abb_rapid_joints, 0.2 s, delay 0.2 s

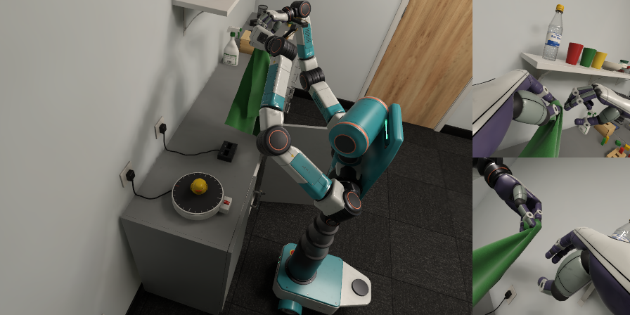R joints 104 52 -21 64 103 -91 -23, 519 -367 1436, 45 52 -73, 48 55 68, 35, tips 15 22 122, 23 73 123, 6 73 123, -9 32 78, -19 32 70. L joints 122 -4 -57 67 68 -60 88, 498 -278 1475, 7 -85 -51, -95 10 -29, 0, tips 18 -49 122, 22 -60 122, 5 -43 121, -12 -48 119, -28 -50 106. Torso joints 367. Camera 303 941 2086, 13 -66 -74, -95 -28 9
T_ROB_R: MoveAbsJ [103.7,52.1,-20.8,63.7,102.8,-91.1,-22.8], vmax, fine, tool0;
T_ROB_R: g_MoveTo 35.2;
T_ROB_R: Set_thumb [14.9,22.5,121.9];
T_ROB_R: Set_index [23.4,72.6,122.9];
T_ROB_R: Set_middle [6.2,72.7,122.7];
T_ROB_R: Set_ring [-8.7,31.6,78.4];
T_ROB_R: Set_little [-18.5,32.0,70.0];
T_ROB_L: MoveAbsJ [121.9,-3.6,-57.2,67.3,67.8,-60.4,88.2], vmax, fine, tool0;
T_ROB_L: g_MoveTo 0.0;
T_ROB_L: Set_thumb [18.2,-48.7,122.0];
T_ROB_L: Set_index [22.2,-59.7,122.3];
T_ROB_L: Set_middle [4.6,-42.6,120.8];
T_ROB_L: Set_ring [-12.4,-47.6,118.9];
T_ROB_L: Set_little [-27.9,-50.1,106.0];
Set_torso [366.6];

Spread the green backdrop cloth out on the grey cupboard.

T_ROB_R: MoveAbsJ [104.3,52.6,-20.9,61.9,102.5,-92.4,-24.3], vmax, fine, tool0;
T_ROB_R: g_MoveTo 34.9;
T_ROB_R: Set_thumb [14.7,22.8,121.9];
T_ROB_R: Set_index [23.1,72.7,123.0];
T_ROB_R: Set_middle [6.5,73.0,122.3];
T_ROB_R: Set_ring [-8.6,30.9,78.1];
T_ROB_R: Set_little [-18.3,32.2,70.3];
T_ROB_L: MoveAbsJ [122.0,-3.6,-57.2,67.3,67.7,-60.4,88.3], vmax, fine, tool0;
T_ROB_L: Set_thumb [22.4,-87.6,91.2];
T_ROB_L: Set_index [19.2,-31.7,110.1];
T_ROB_L: Set_middle [5.1,-35.2,116.1];
T_ROB_L: Set_ring [-12.4,-48.1,119.4];
T_ROB_L: Set_little [-27.7,-50.4,106.0];
